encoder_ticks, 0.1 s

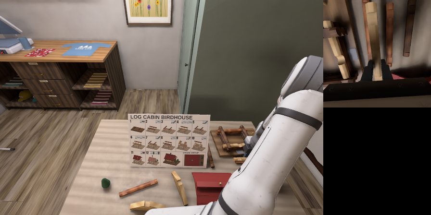R joints 45 36 119 -1 25 48, 379 -323 83, 0 -1 -100, -100 4 0, 19. Torso joints 615. Base. Head -4 42. Camera 8 145 793, 75 -5 -66, -6 -100 0
2563,2455,3407,2039,2328,2594,19,615,0,0,2048,2007,2521

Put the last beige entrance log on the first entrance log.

2504,2472,3325,2051,2392,2629,10,615,0,0,2048,2007,2521
